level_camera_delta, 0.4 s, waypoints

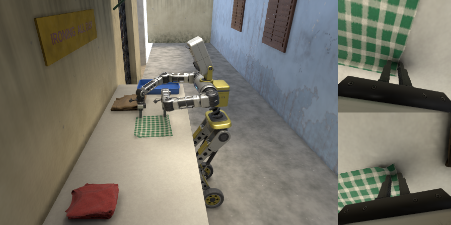R -248 909 1734, -5 100 -6, -8 5 100, 19. L -43 909 1751, -3 100 -5, -8 5 100, 20. Base. Camera 923, 0 45 89, 100 1 0

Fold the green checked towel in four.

R501505492500500500489 L500504491499499500488 B500500500
